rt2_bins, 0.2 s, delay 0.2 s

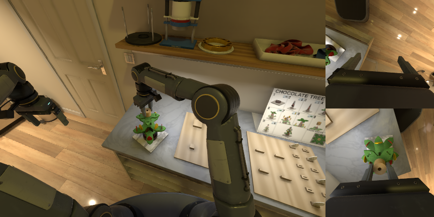R 512 69 1103, 0 0 -100, -75 66 0, 37. L 400 464 1163, 0 0 -100, 0 100 0, 110. Base. Camera 54 0 1586, 70 -2 -71, -3 -100 0

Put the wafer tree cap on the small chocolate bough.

0 128 128 128 128 128 128 135 128 128 128 128 128 128 0 128 128 128
